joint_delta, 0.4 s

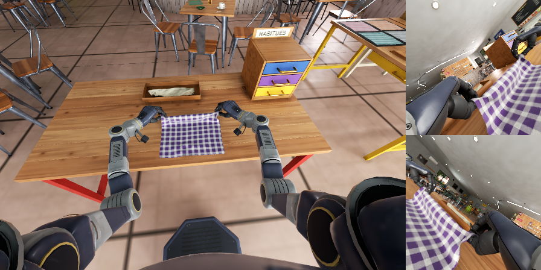R joints 18 30 -11 53 89 -48 -88, 668 -147 68, 51 46 -73, 59 43 68, 0, tips 18 48 121, 22 57 125, 4 53 124, -13 51 122, -28 53 109. L joints 9 30 8 53 79 -54 -89, 668 152 70, 51 -45 -73, -59 43 -68, 0, tips 16 -50 120, 24 -57 126, 5 -53 124, -13 -50 122, -27 -52 110. Torso joints 590. Base. Head -6 54. Camera 106 -7 661, 58 -6 -81, -10 -100 0

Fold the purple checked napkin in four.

R476550513396525508447500t501518490i497485493m501495497r500500500l500500500 L499551504397507514455500t502482490i496517493m500505497r500500500l500500500 B500500500
